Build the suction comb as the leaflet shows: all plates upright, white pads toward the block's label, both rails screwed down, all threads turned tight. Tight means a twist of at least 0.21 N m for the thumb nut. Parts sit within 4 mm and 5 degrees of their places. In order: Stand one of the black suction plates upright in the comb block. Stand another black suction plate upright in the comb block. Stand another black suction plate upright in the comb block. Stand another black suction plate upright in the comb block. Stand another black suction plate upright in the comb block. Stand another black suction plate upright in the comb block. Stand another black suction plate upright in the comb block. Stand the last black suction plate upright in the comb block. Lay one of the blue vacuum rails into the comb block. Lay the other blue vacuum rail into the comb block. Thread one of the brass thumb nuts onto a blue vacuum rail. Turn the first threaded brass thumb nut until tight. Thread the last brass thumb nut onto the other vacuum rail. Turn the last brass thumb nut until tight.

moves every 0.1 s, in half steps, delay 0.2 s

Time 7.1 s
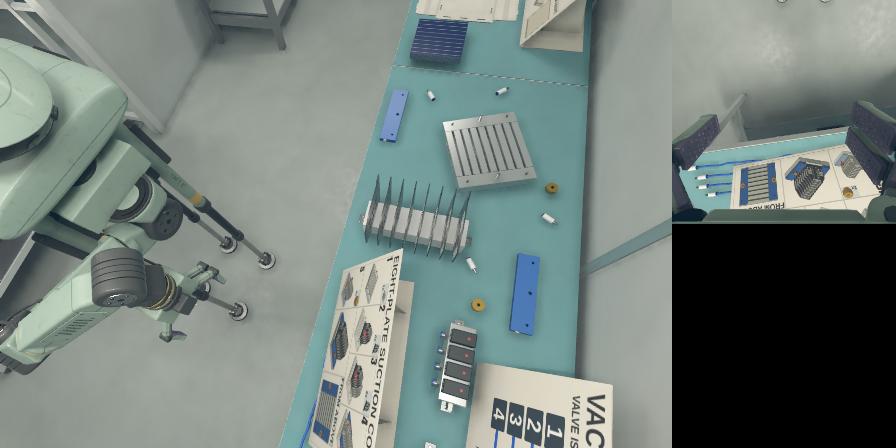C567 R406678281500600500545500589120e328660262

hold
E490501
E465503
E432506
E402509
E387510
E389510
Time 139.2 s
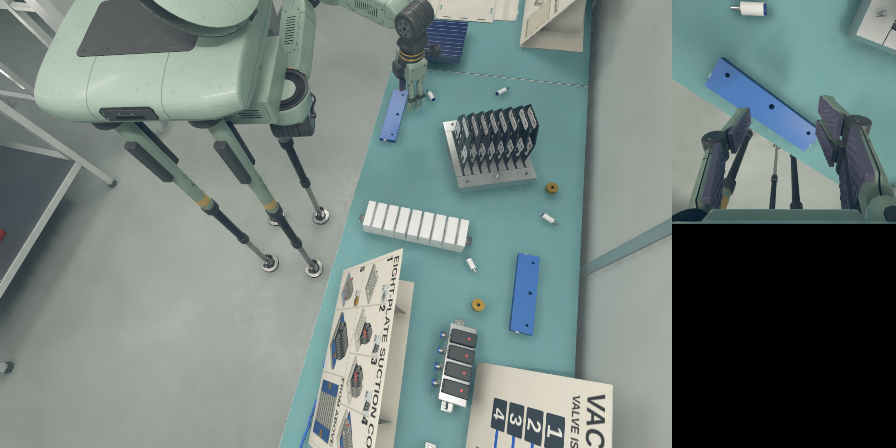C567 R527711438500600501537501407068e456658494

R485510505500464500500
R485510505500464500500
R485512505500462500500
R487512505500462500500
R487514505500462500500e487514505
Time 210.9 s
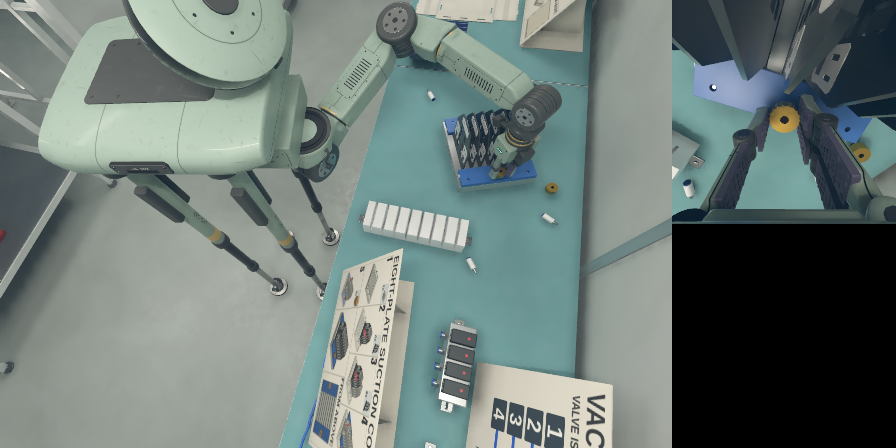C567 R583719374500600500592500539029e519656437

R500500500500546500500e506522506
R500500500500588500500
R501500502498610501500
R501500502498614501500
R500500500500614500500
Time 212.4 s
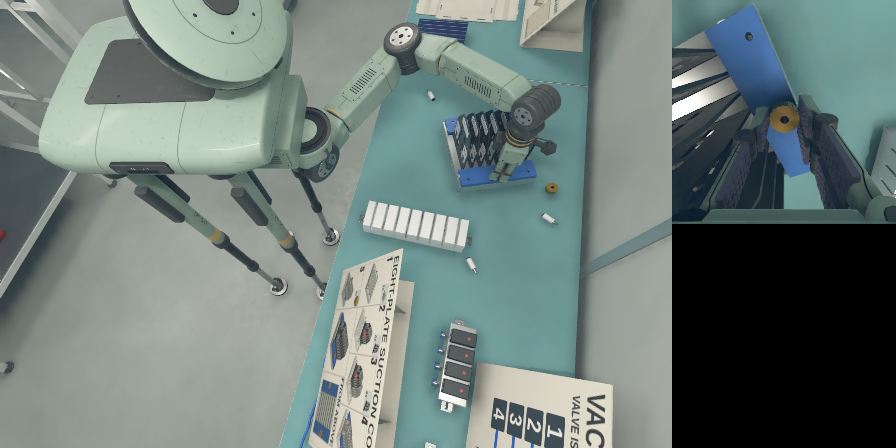C567 R584719374501600500457500410029e523674440

R498498501500614500500
R498498501500612500500e500500500
R498500501500606500500e497486499
R498500501500568500500
hold
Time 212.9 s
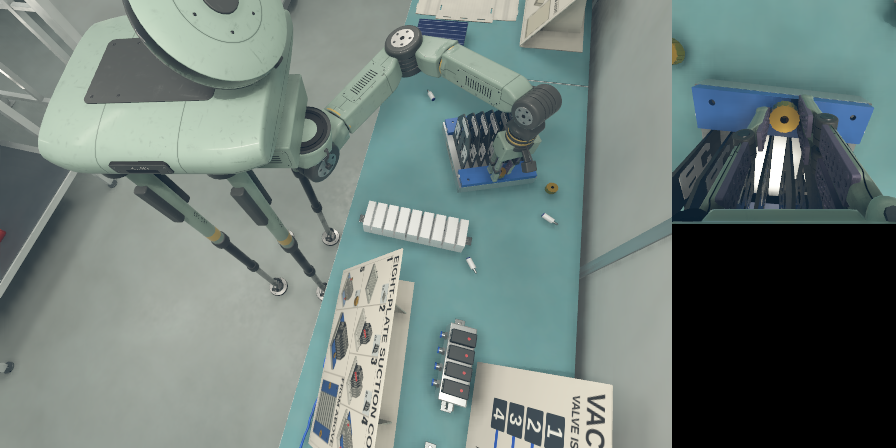C567 R584719374500600500400500491029e524674440

hold
hold
R498498501501500502515
R498498501501500502508
hold
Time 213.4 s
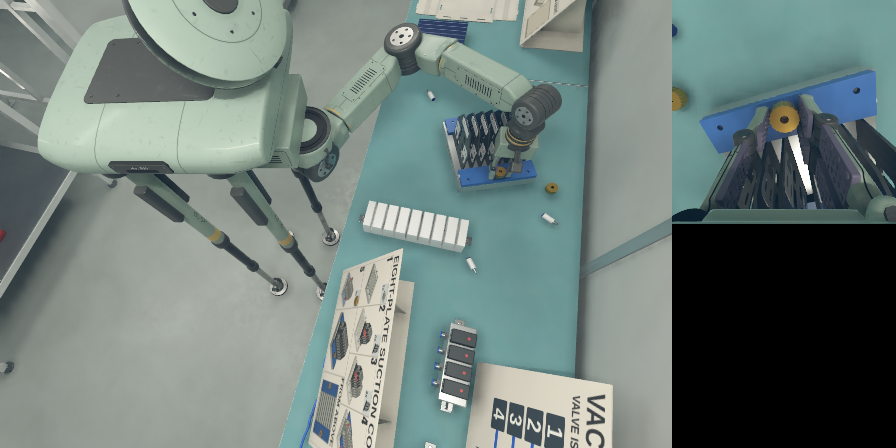C567 R584719374500600499402501521029e523673440

hold
R499496498500490500500
R501484496500474500500
R501480496500448500500
R499488498502416499500
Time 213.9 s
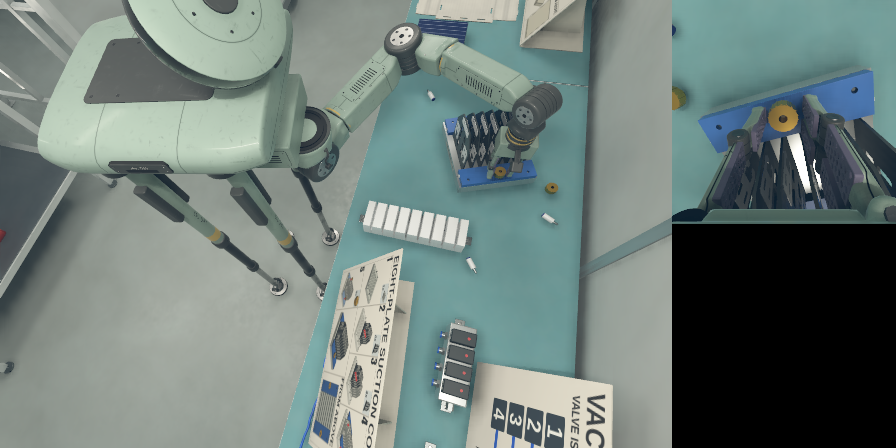C567 R583719374500600500402500519037e523672440

R500498500500394500500
R500500500500388500500
R500498500500388500500
R499498498500386500500
R500500500500388500500
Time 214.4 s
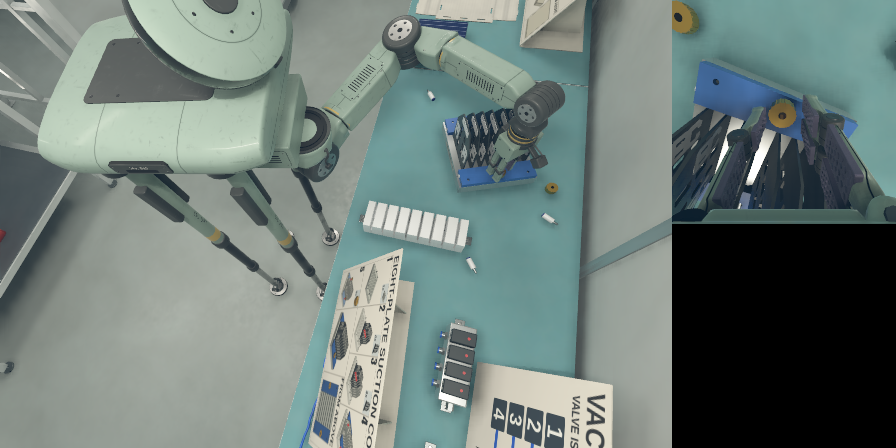C567 R583716373500600500411500455037e522666439

R500500500500386500500e492482496
R500500500500386500500e498500501
R500500500500386500500
R500500500500386500500e500502500
R500500500500386500500e501504502
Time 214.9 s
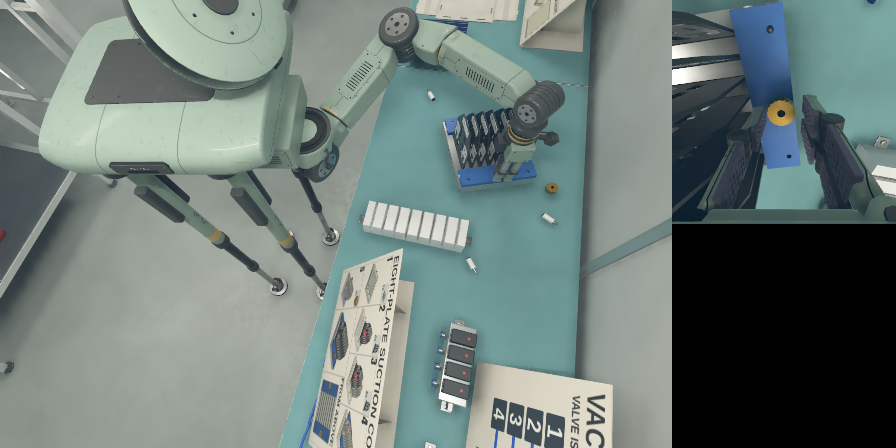C567 R583716373500600500494500400037e520661438

R500502500500388500500e501504502
R501500502500386500500e501504502
R498500501500388500500
R500500500500386500500
R501500502500404500500
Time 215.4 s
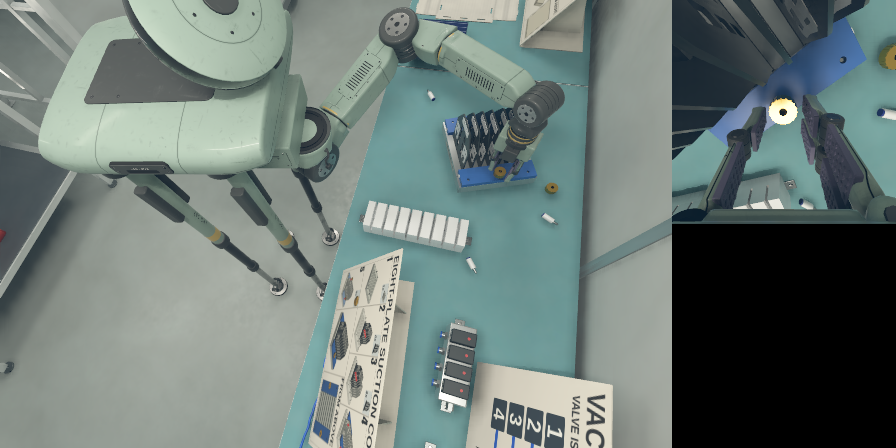C567 R583716373500600500588500453037e520661438

R501504504500430500500e496488499
R499510504500454500500
R501516504500464500500
R501514502500474500496
R499508498
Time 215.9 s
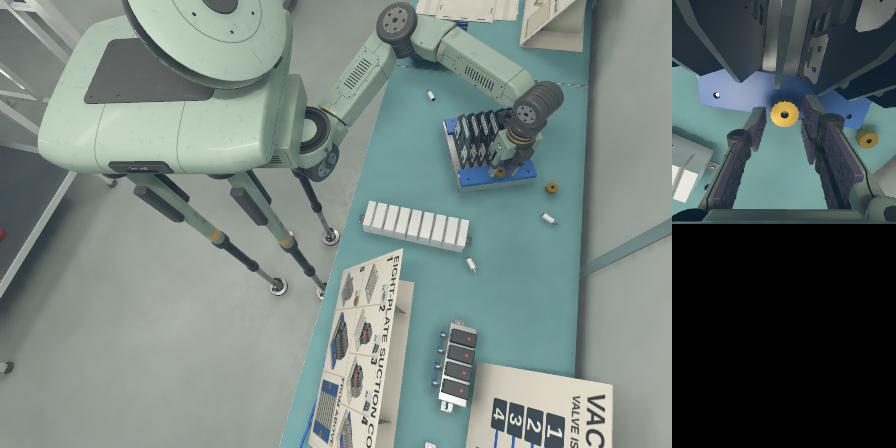C567 R583717374500600500596500527037e519656437

R497504499
R498502501500500500500
R500500500
hold
R500500500500500500493
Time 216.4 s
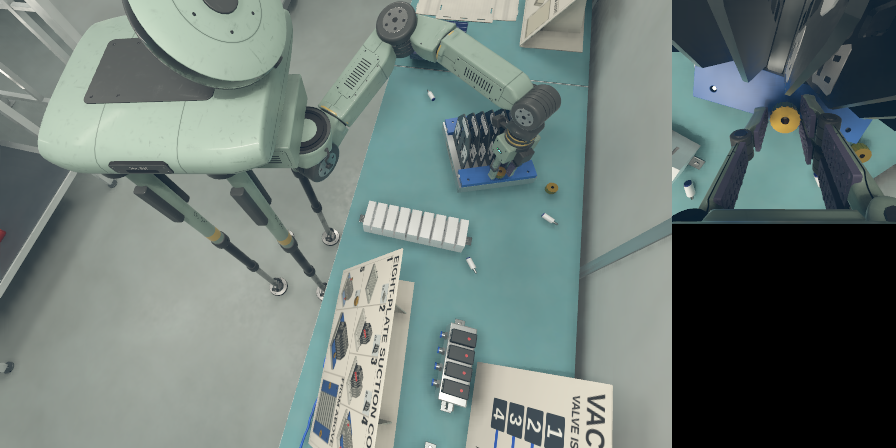C567 R583719374500600500592500538033e519656437

hold
hold
hold
R500500500500526500500
R500500500500570500496
R499500498500602500500
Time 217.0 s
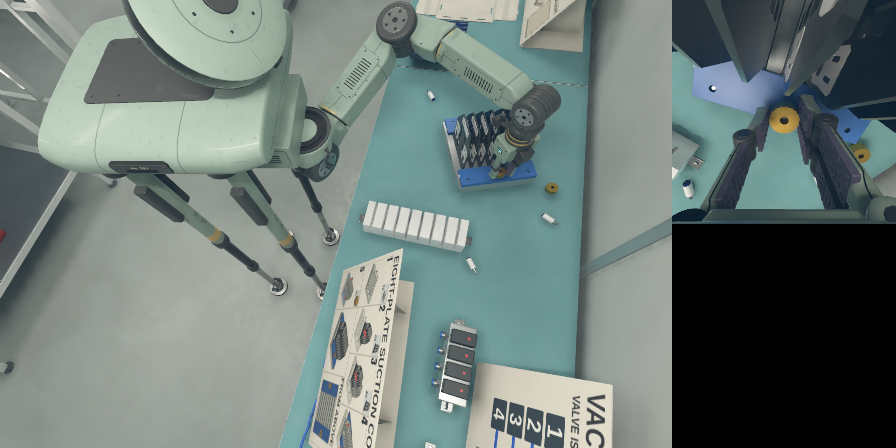C567 R583719374500600500592500539029e519656437

R499500498500612500500
R499500498500612500500
R498500501500614500500
R498500501500612500500e508534506
R498500501501612502500
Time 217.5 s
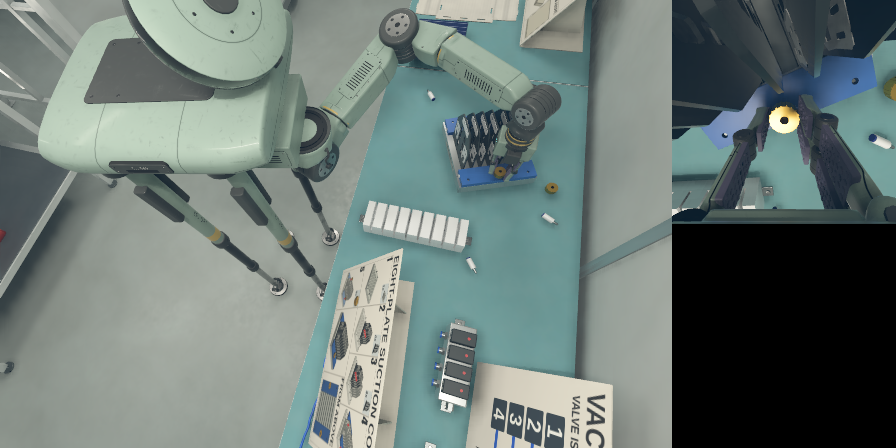C567 R584719374500600500594500465029e520662439

R497500499501614502500
R497500499500612500500
R498498501500614500500
R498498501501614502500
R498498501501614502500
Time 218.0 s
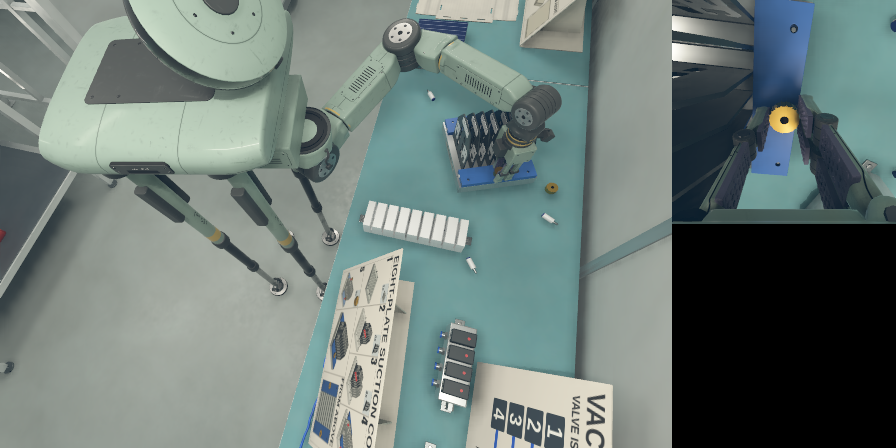C567 R584719374501600500508500400029e522670440

R498498501501614502500e502502499
R498498501500612500500e498494501
R498498501500614500500
R498498501500614500500
R498498501501614502500e499496498
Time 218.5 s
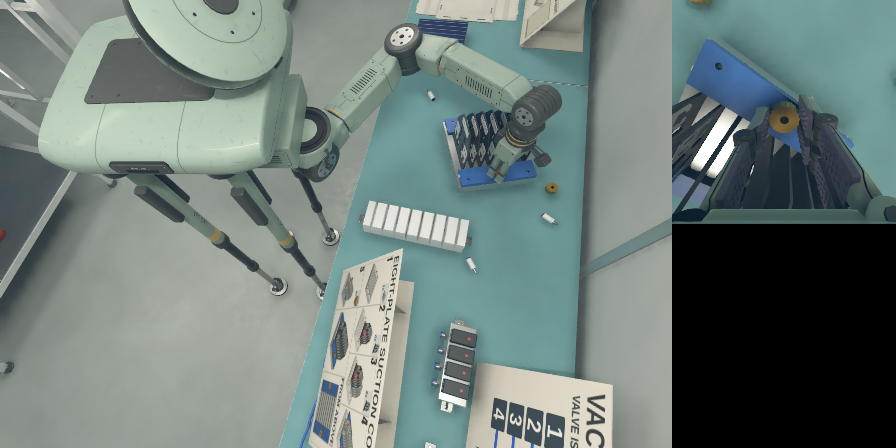C567 R584719374500600500418500443029e523673440

R498498501501590502500e496482499
R498498501500544500500
hold
hold
R498498501502500499514
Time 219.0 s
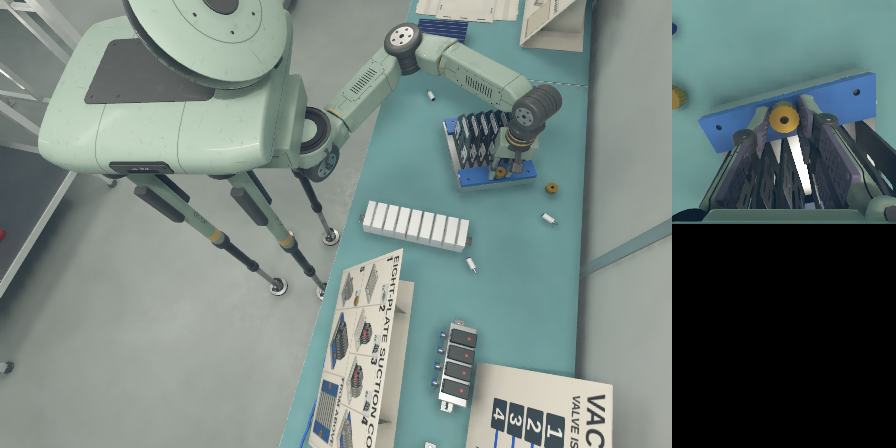C567 R584719374500600499402500521029e523672440

R498498501502500499508
R498498501500498500500
hold
R502500499500496500500
R501490496500484500500
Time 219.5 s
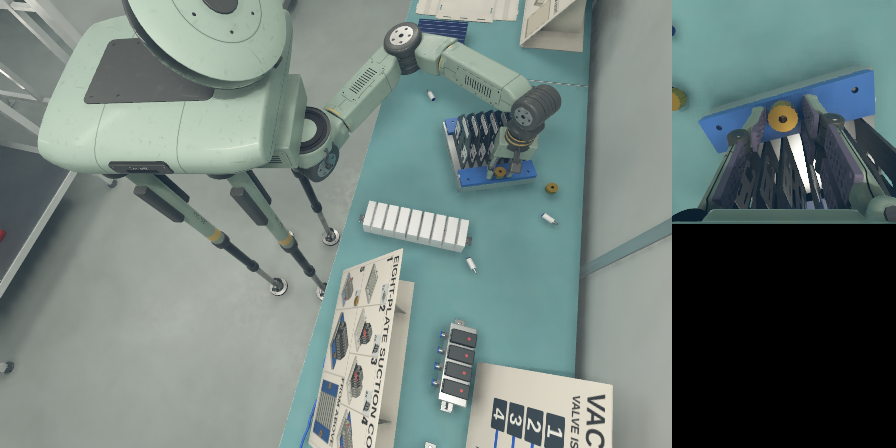C567 R583719374500600500402500522037e523672440

R500480494500464500500
R499484496500432500500
R500494500500402500500
R501500502500390500500
R500500500500388500500
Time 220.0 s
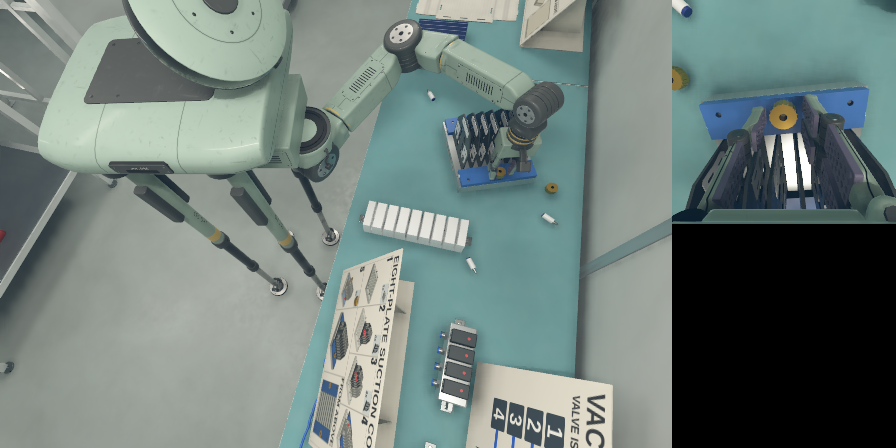C567 R583716373500600500400500494037e523669439

R500500500500388500500
R500500500500386500500
R500498500500388500500
R500498500500386500500e498498501
R501500502500386500500
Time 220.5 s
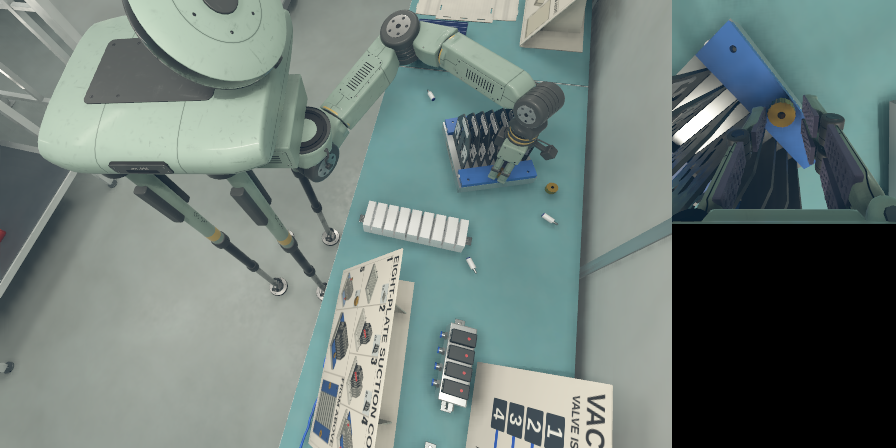C567 R583716373500600500445500416037e521662438

R500502500500388500500e499504503
R500498500500386500500e499504503
R500500500500388500500
R501500502500390500500e499500503
R498500501500386500500e499502503
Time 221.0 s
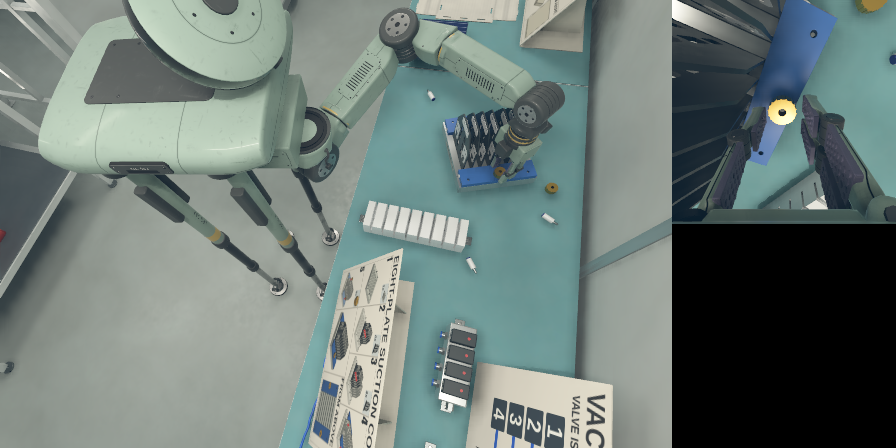C567 R583716373500600500554500416037e520661438

R500500500500386500500e498496501
R500500500500392500500e500504500
R501502502500418500500
R499508504500444500500
R499510504500460500500
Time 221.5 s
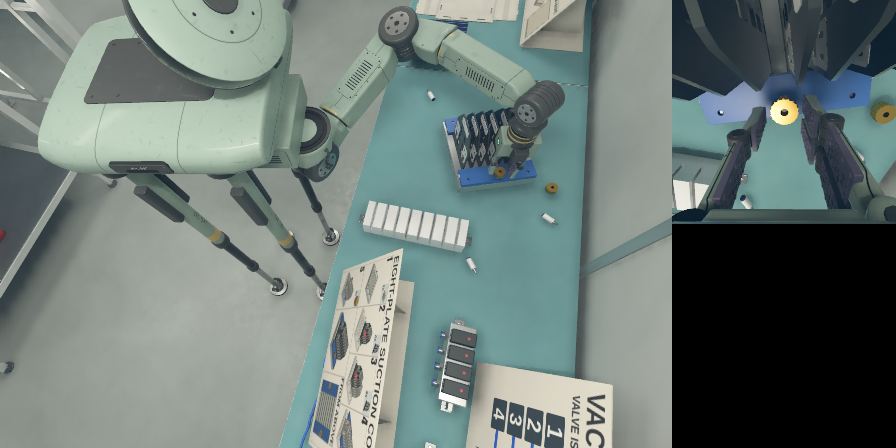C567 R583716373500600500600500503037e520660438

R500514500500470500496
R500512500500482500500e503506503
R500508500
hold
R500502500500500500500
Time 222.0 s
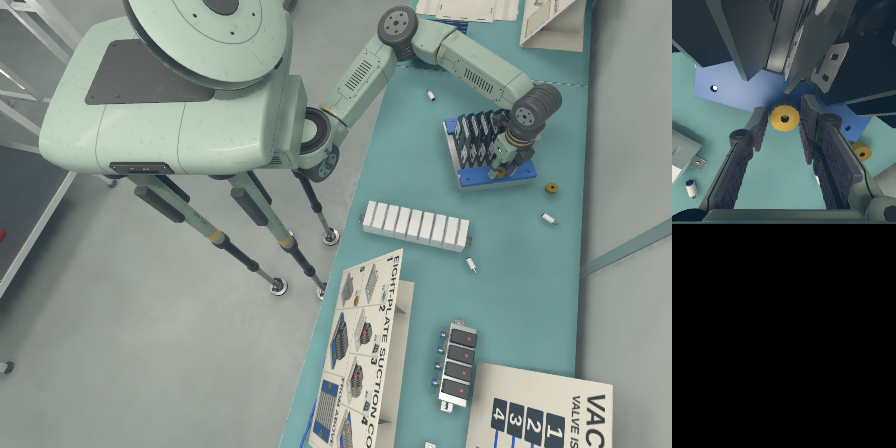C567 R583719374500600500593500537034e520660438

R500500500500500500492
hold
hold
hold
R500498500500508500495
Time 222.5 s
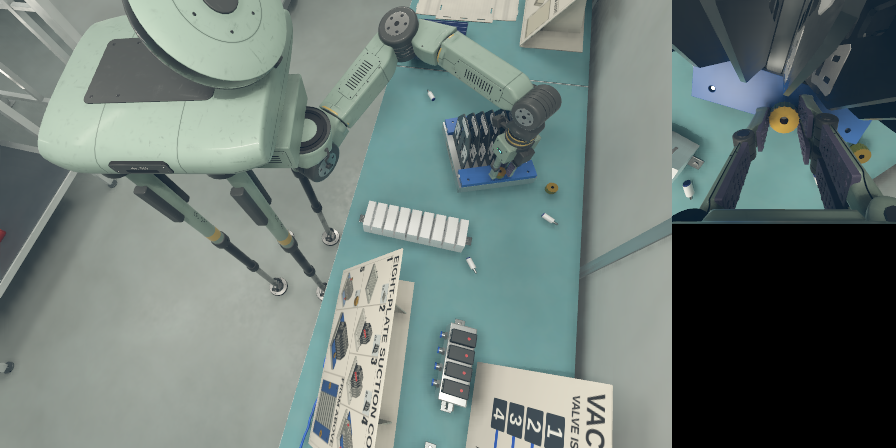C567 R583719374500600500592500539029e520660438

R500500500500544500500
R500500500500582500500
R500500500500600500500
R500500500500606500500
R499500498500606500500
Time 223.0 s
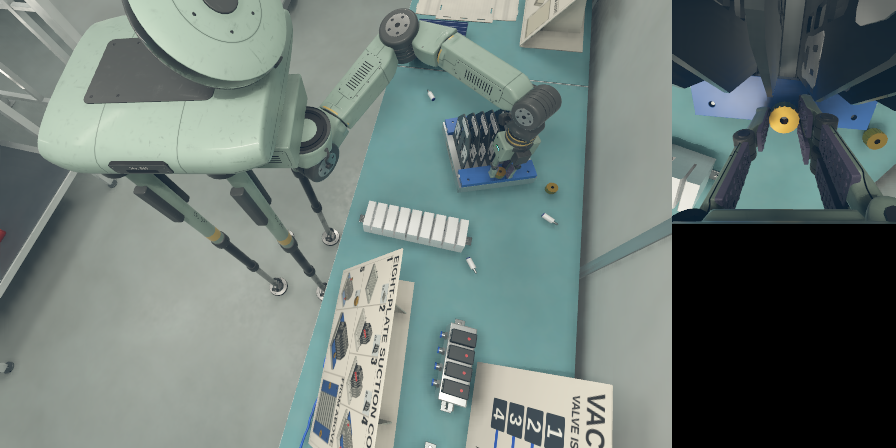C567 R583719374500600500598500518029e520662439

R497500499500608500500
R497500499500606500500e508530504
R498500501500600500500
R498500501500562500500
R498500501500524500500
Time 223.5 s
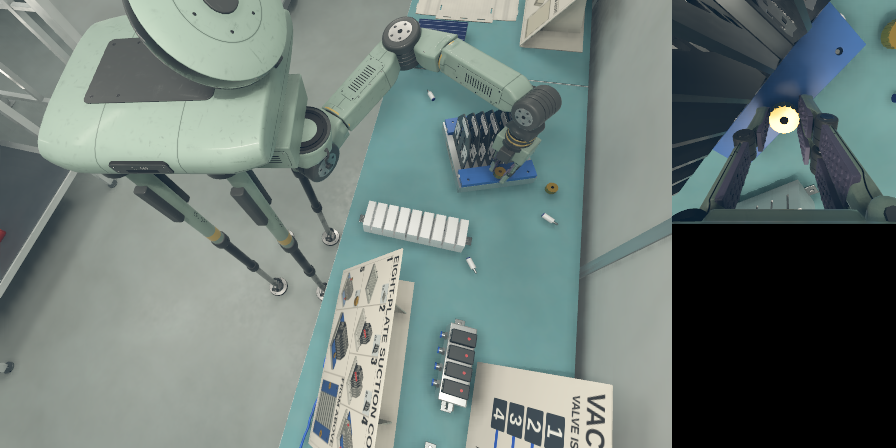C567 R584720374500600500563500422029e522669440

hold
hold
R498500501501538502500
R498500501501578502500
R498500501501596502500
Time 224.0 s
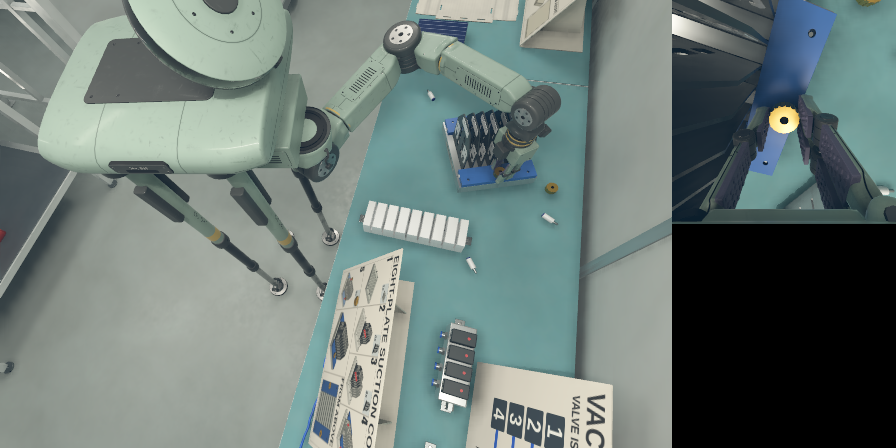C567 R584720374501600500538500408029e523671440

R498498501500596500500
R498498501500598500500e496492501
R496498501501590502500
R496498501501558502500
hold
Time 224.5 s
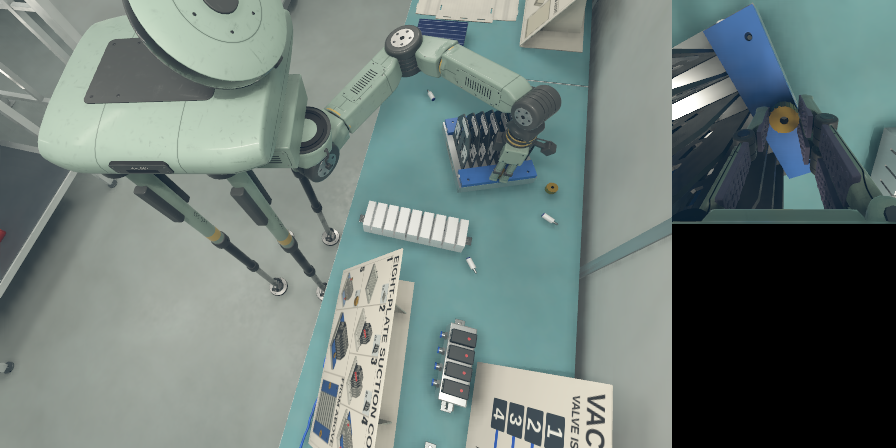C567 R584720374501600500458500409029e523673440

hold
hold
R499498503500540500500
R499498503500582500500
R499498503501600502500e497488499
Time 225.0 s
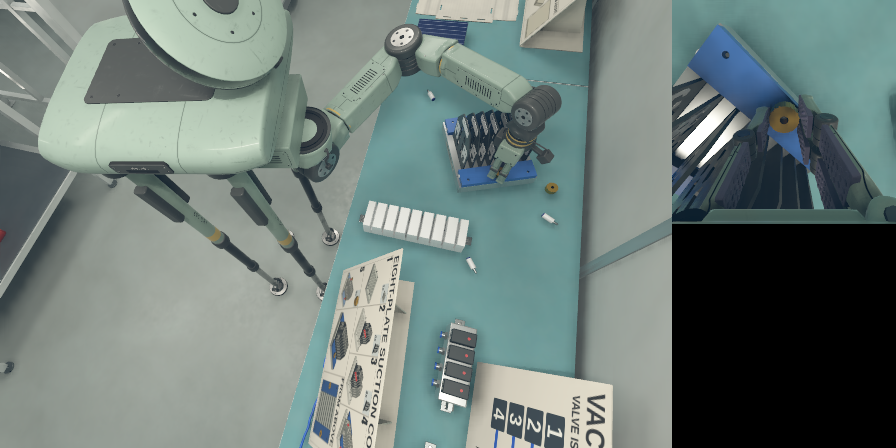C567 R584720374500600500437500423029e523673440

R498498501501602502500
R498498501500600500500
R499500503500594500500
R498500501500560500500
hold
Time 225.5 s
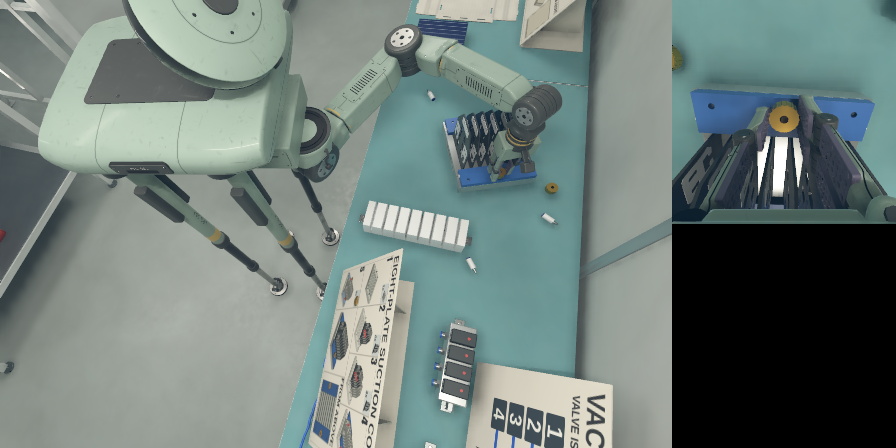C567 R584719374500600500401500486029e524674440

hold
hold
R498500501501500502514
R498500501501500502506
hold
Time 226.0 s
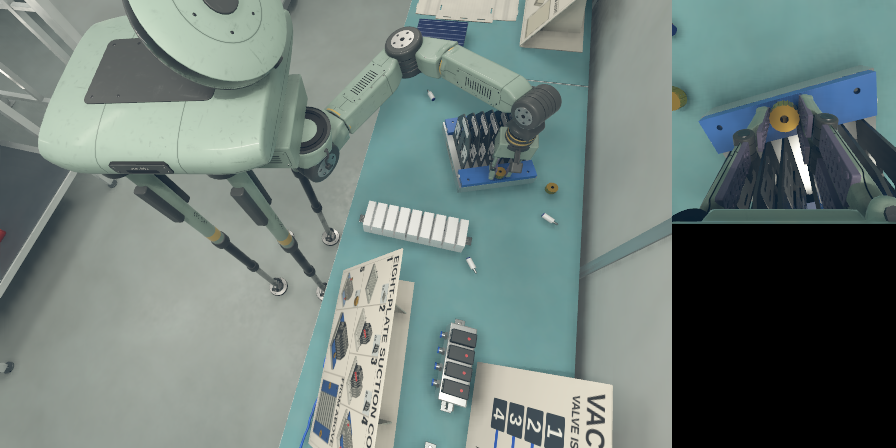C567 R584719374500600499402501521029e524675440

hold
R500500500500476500500
R500500500500436500500
R500500500500408500500
R500500500500396500500
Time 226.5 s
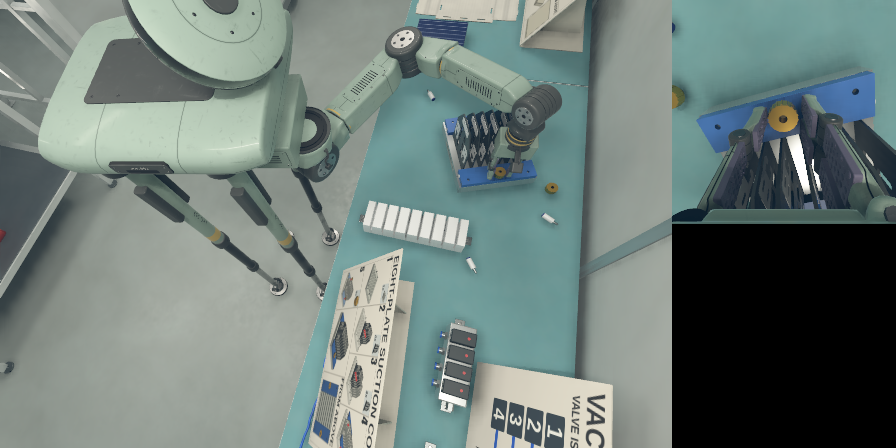C567 R583719374500600500401500515035e524675440

R500500500500398500500
R500500500500394500500
R500500500500418500500
R500500500500462500500
R500500500500490500500
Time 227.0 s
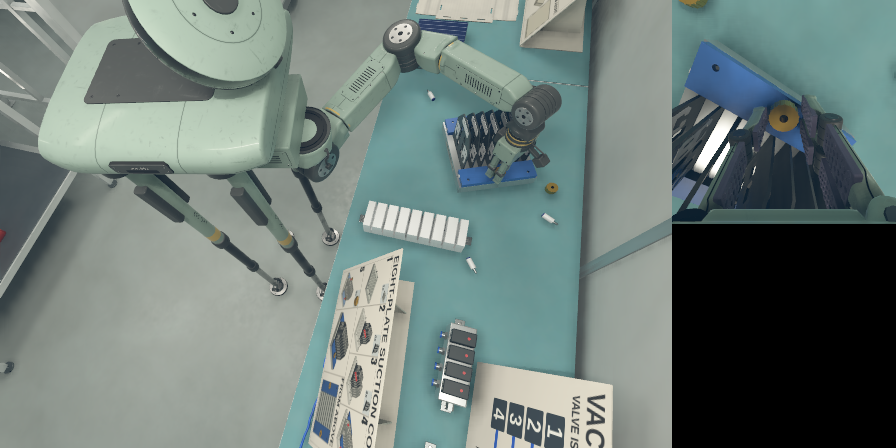C567 R583719374500600500421500438035e522669440

hold
hold
R500500500500500500465
hold
hold
hold
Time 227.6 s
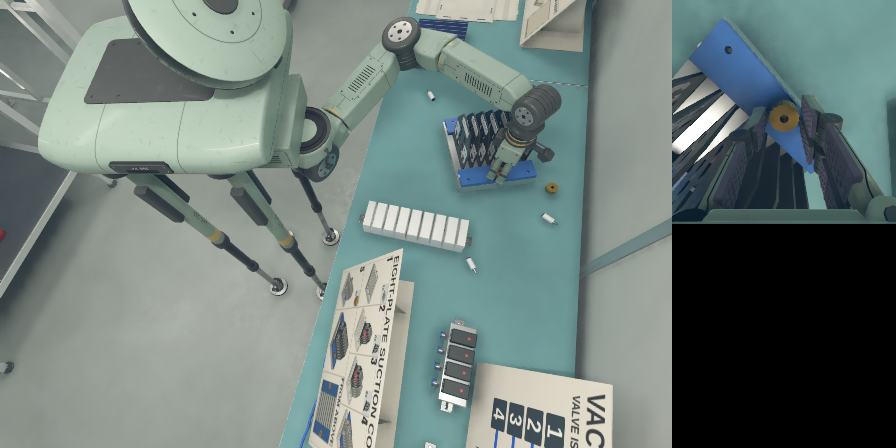C567 R583719374500600500441500419035e522668440

hold
hold
R500500500500504500500
R500500500500520500500
R500500500500538500500
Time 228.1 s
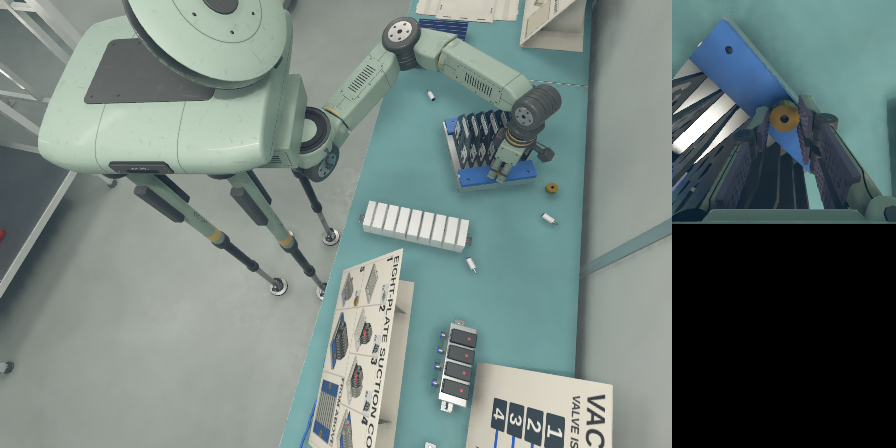C567 R583719374500600500441500419028e522668440

R498500501500548500500
R498498501500548500500
R498500501500550500500
R498500501500546500500
R500500500500530500500
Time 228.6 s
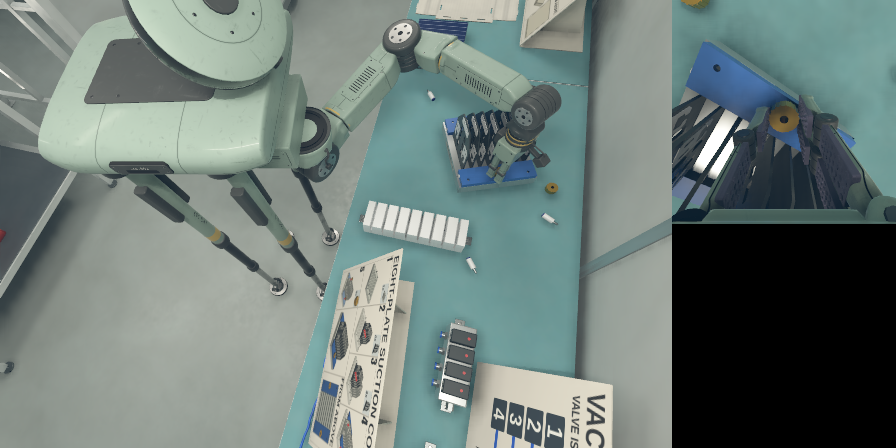C567 R584719374500600500420500441029e522670440

hold
R498500501501504502500
hold
hold
R497500499500510500500
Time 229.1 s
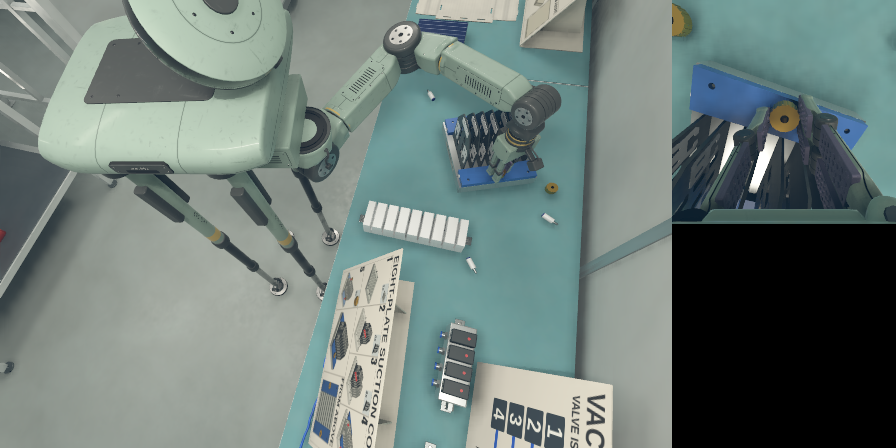C567 R584719374500600500409500459028e523671440

R497500499500516500500
R497500499501520502500
R497500499501522502500
R497500499500522500500
R497500499500520500500
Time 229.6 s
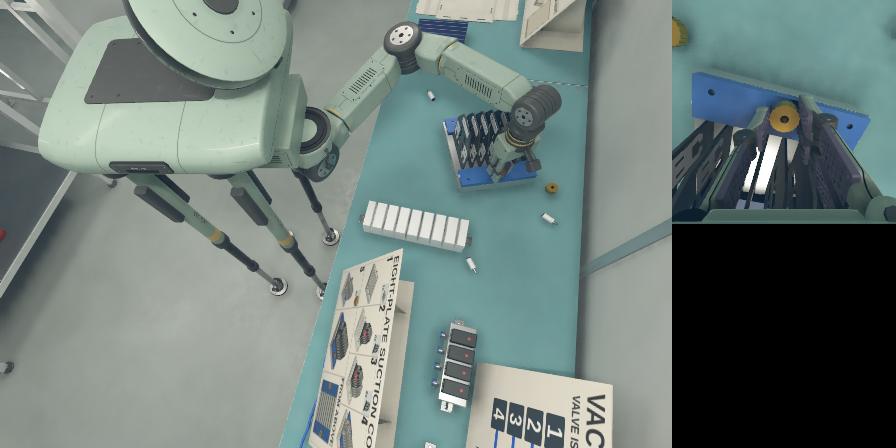C567 R584719374500600500405500469028e523672440

hold
hold
hold
R498500501501504502514
R498500501501502502510
hold
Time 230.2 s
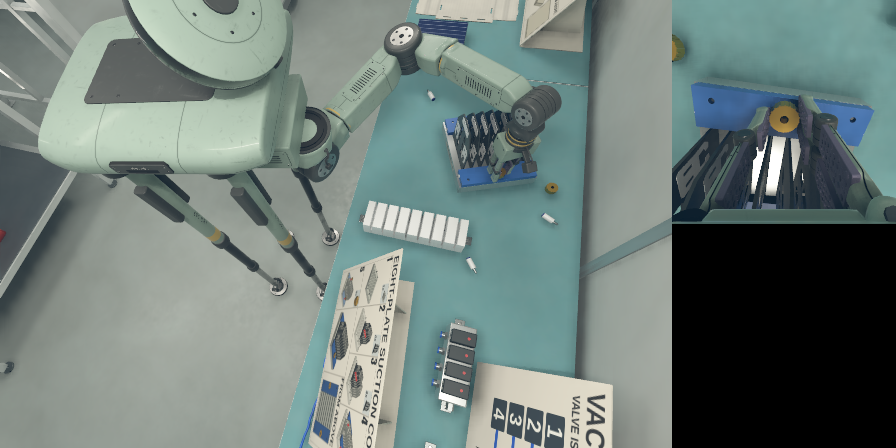C567 R584719374501600500402501478028e523672440

hold
R500496500498502501506
R500490500
R502482499500500500500
R503472497
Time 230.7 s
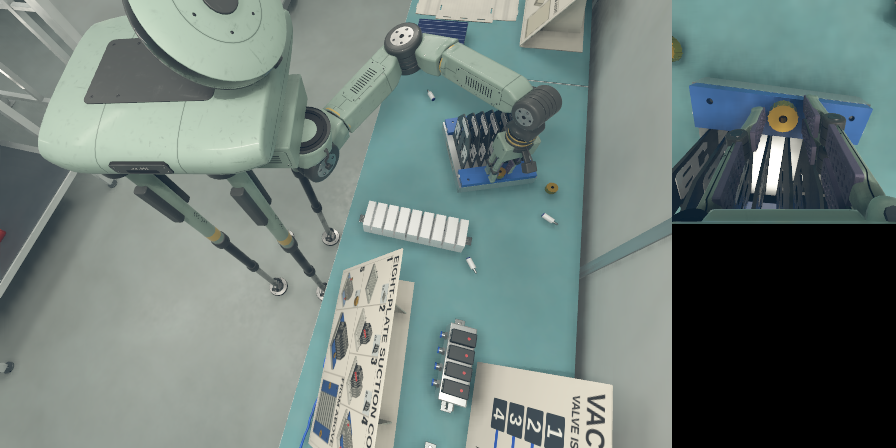C567 R583719374500600500402500480039e523672440

R514470493
R532472489
R548480485
R558488484
R566496483499498498500
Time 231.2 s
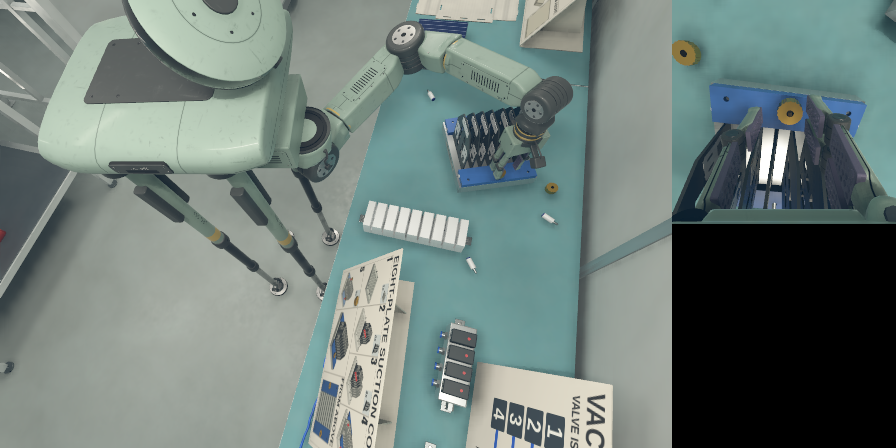C567 R587713372500600500402500480045e525669436

R571502486
R571512486
R569520486
R565530486
R557534488
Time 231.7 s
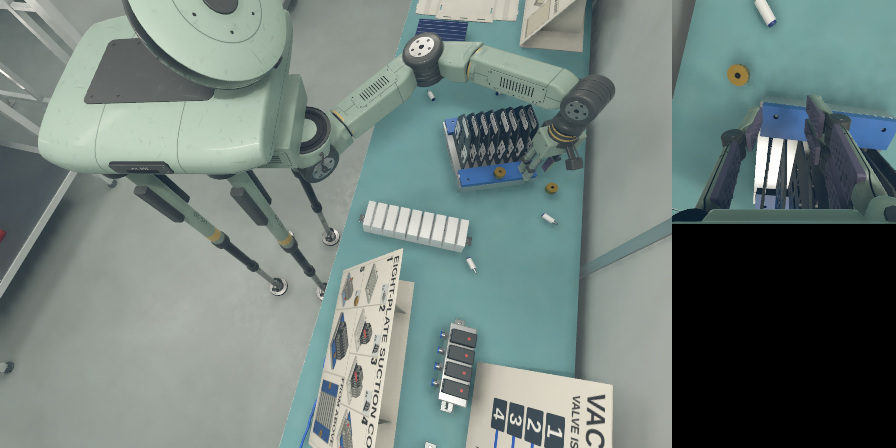C567 R604712369499600499402499479045e535669423

R544540491
R534542494
R527544497501498497500
R516540498
R508534499
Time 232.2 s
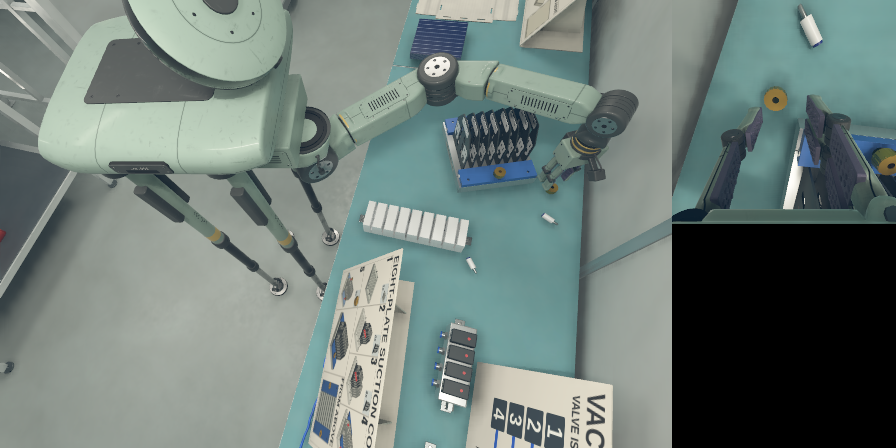C567 R618721366499600499402499479045e542674412

R503524501
R500514500
R500506500
hold
hold
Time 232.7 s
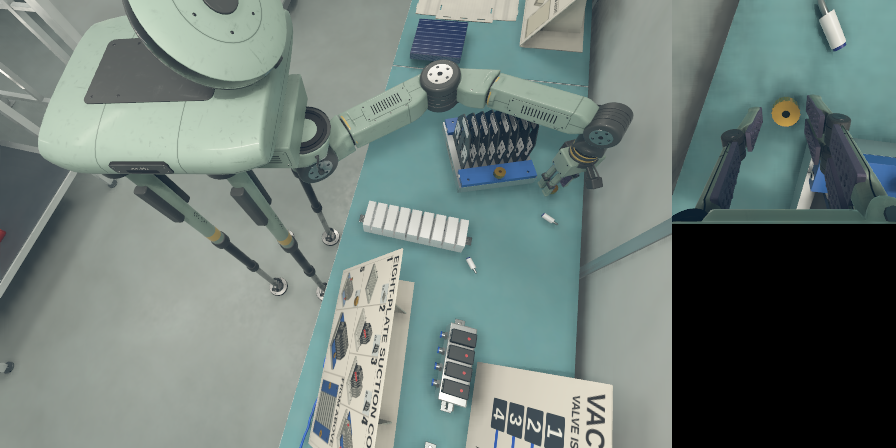C567 R620729366500600500402500478045e543678412

R497504499500500500496
R497510497500500500491
R497512497
R499510498
hold
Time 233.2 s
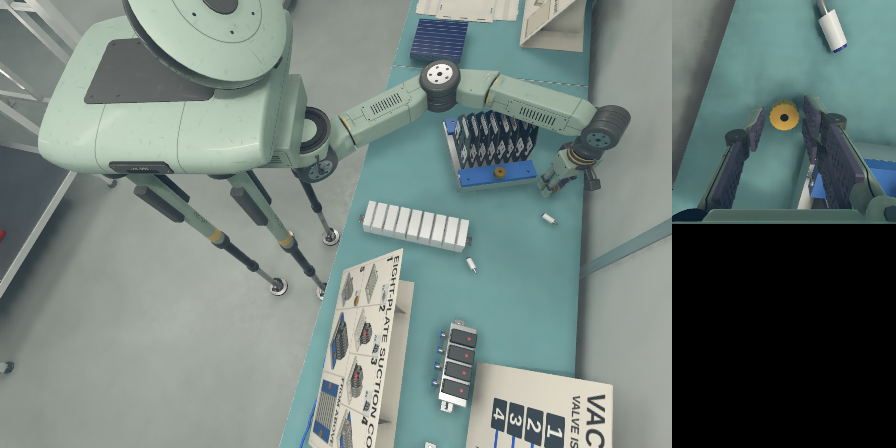C567 R619730365500600500402500478036e542678412

hold
R500500500500500500465
hold
hold
hold
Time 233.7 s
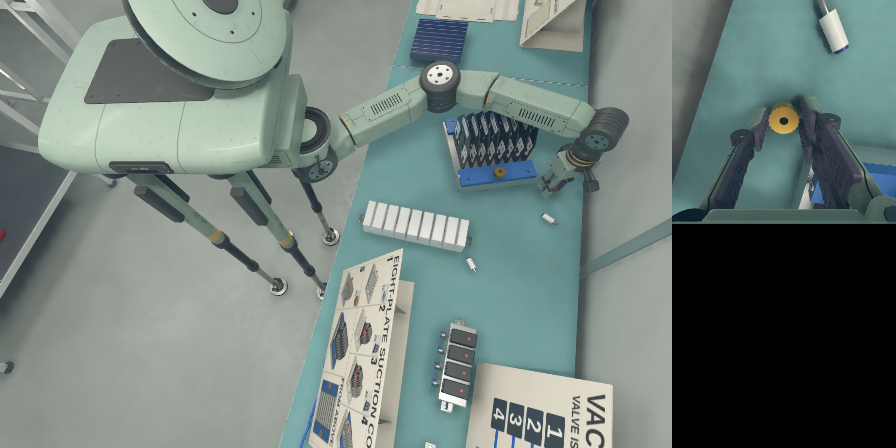C567 R619731365500600500402500478029e543679412

hold
hold
hold
hold
R500492500
R498484501
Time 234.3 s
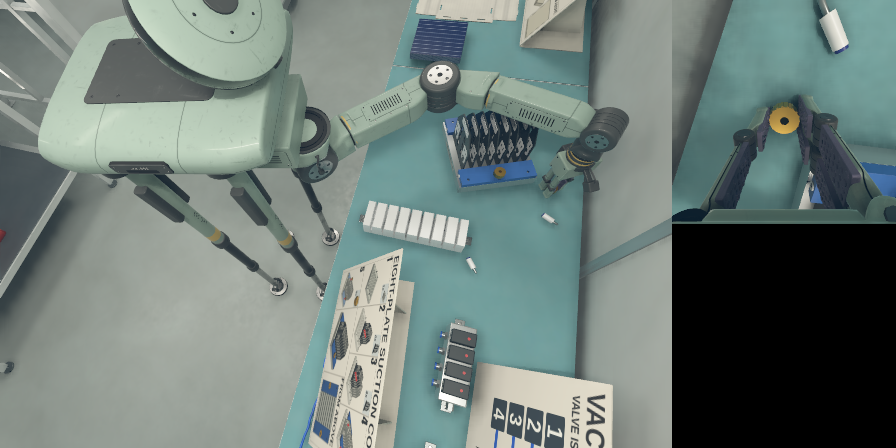C567 R619731365500600500402500478028e543679412

R498472501
R501462502
R500456500
R498454501
R499452503
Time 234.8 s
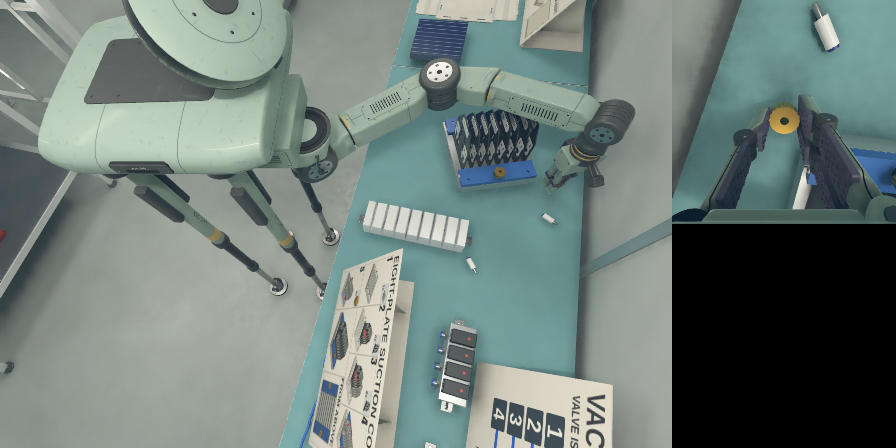C567 R619725365500600500402500478028e542676412

R498450505
R495446510
R494444513
R490442518501498502500
R487438524
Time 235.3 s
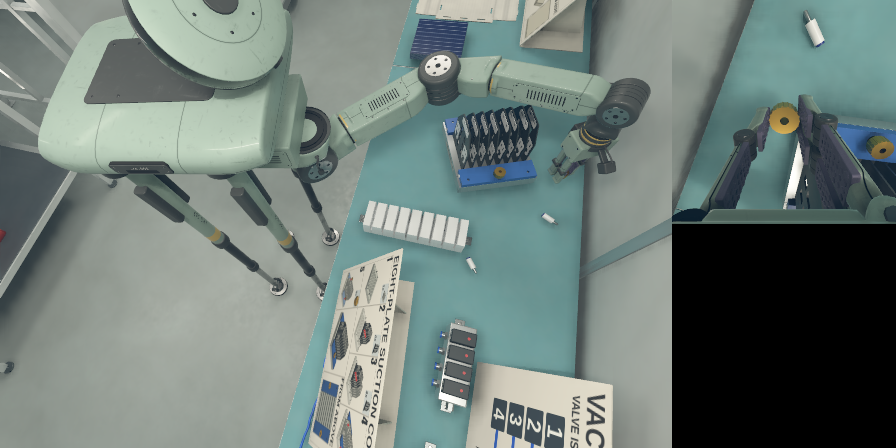C567 R618711367500600500402500478028e541670410

R483436531500496500500
R481438536
R473438543500496500500
R467444550500496500500
R462450560500494500500
